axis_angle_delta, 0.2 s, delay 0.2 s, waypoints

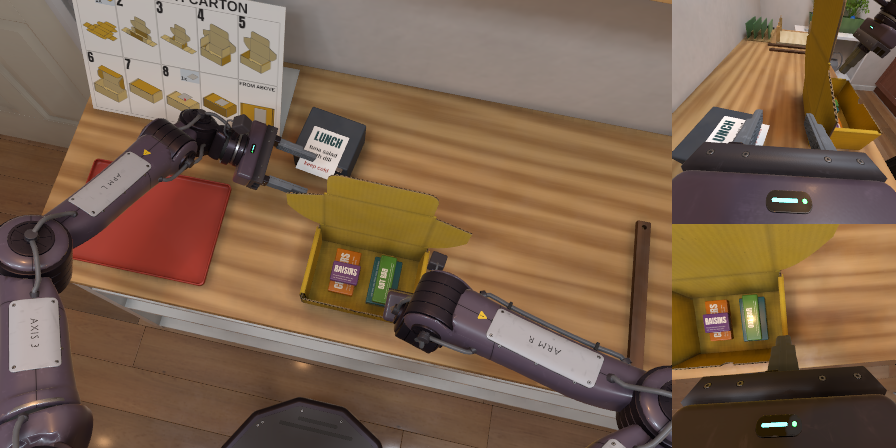R 442 -149 997, 34 -3 -94, -1 -100 3, 0. L 626 100 1028, 0 -93 -38, -100 0 0, 60. Base. Camera 217 -52 2023, 31 7 -95, 22 -98 0

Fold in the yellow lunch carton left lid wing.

right position: 0.0 -0.1 0.0; rotation: 0.94 -0.11 -0.33 0.8
left position: -0.1 -0.1 0.0; rotation: 0.59 -0.65 0.49 0.2
base: 0.0 0.0 0.0
